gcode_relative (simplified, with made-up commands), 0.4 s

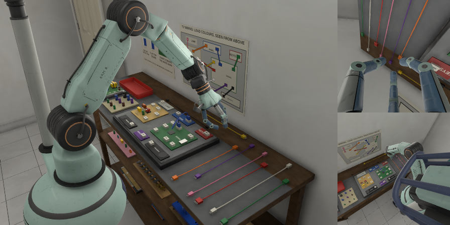R 545 -65 140, 21 -44 -87, 22 89 -39, 35, tips 0 -28 147, 20 12 146, -21 12 147. Base. Camera -118 -802 758, 43 76 -49, 84 -53 -8

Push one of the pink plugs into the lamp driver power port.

G91 G1 X19.8 Y-23.1 Z-11.7 A-6.5 B-5.8 C16.6 S7.8
M100 (thumb) 0.0 17.9 -3.9
M100 (index) -12.8 -7.0 -5.9
M100 (middle) 12.1 -7.0 -5.9
